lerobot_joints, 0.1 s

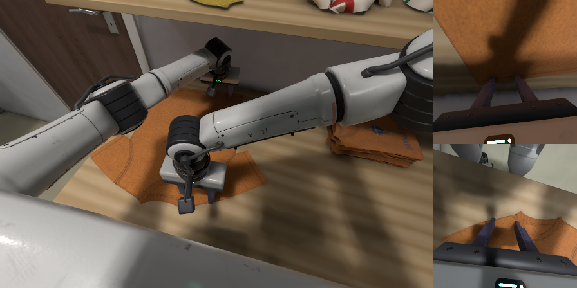R joints 96 -11 -113 96 -86 66 100, 298 107 797, 0 1 -100, -8 100 1, 55. L joints 68 6 -62 38 -139 64 -144, 736 146 798, 47 4 -88, -9 100 0, 55. Torso joints 330. Base. Head 14 54. Camera 139 18 1289, 56 14 -81, 25 -97 0
{"right_j1.pos": 95.7, "right_j2.pos": -10.8, "right_j3.pos": -112.6, "right_j4.pos": 95.9, "right_j5.pos": -86.5, "right_j6.pos": 65.6, "right_j7.pos": 100.2, "right_grip.pos": 43, "left_j1.pos": 68.2, "left_j2.pos": 6.4, "left_j3.pos": -62.0, "left_j4.pos": 38.4, "left_j5.pos": -139.0, "left_j6.pos": 64.2, "left_j7.pos": -143.5, "left_grip.pos": 43, "t1.pos": 330.5, "forward.pos": 0.0, "left.pos": 0.0, "turn_left.pos": 0.0, "pan.pos": 14.3, "tilt.pos": 54.5}

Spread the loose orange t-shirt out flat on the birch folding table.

{"right_j1.pos": 95.5, "right_j2.pos": -10.8, "right_j3.pos": -112.7, "right_j4.pos": 95.8, "right_j5.pos": -86.5, "right_j6.pos": 65.5, "right_j7.pos": 100.1, "right_grip.pos": 43, "left_j1.pos": 68.1, "left_j2.pos": 6.0, "left_j3.pos": -62.0, "left_j4.pos": 37.3, "left_j5.pos": -138.7, "left_j6.pos": 63.7, "left_j7.pos": -144.0, "left_grip.pos": 43, "t1.pos": 330.1, "forward.pos": 0.0, "left.pos": 0.0, "turn_left.pos": 0.0, "pan.pos": 14.2, "tilt.pos": 54.4}
